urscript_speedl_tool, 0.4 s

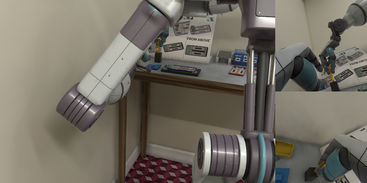R 131 329 1564, -6 100 3, -69 -7 72, 0, tips 23 47 152, 25 70 154, 9 56 79. L 69 348 1431, 44 36 82, 4 91 -42, 12, tips 22 -35 154, 23 -82 155, 9 -54 92. Base. Camera 1254, 1 37 93, 100 -3 0

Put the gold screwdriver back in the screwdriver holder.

speedl(in_tool([0.000, 0.000, 0.004, 0.00, 0.00, 0.00]), a=5) # right
rq_move(255) # right
set_thumb([0.000, 0.000, 0.000]) # right
set_index([0.000, 0.000, 0.000]) # right
set_middle([0.000, 0.000, 0.000]) # right
speedl(in_tool([0.000, 0.000, 0.000, 0.00, 0.00, 0.00]), a=5) # left
rq_move(228) # left
set_thumb([0.000, 0.000, 0.000]) # left
set_index([0.000, 0.000, 0.000]) # left
set_middle([0.000, 0.000, 0.000]) # left
set_base([0.000, 0.000, 0.000])
